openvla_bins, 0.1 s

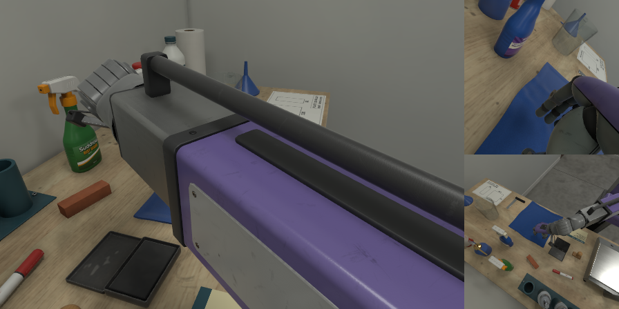R -137 35 592, 1 86 51, 26 -49 83, 44, tips 15 18 122, 21 77 123, 4 77 123, -12 78 120, -28 80 107. Camera 405, -1 -86 -50

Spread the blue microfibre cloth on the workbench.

124 136 130 128 130 129 123 128 128 128 128 128 128 128 128 128 128 128 128 128 128 128
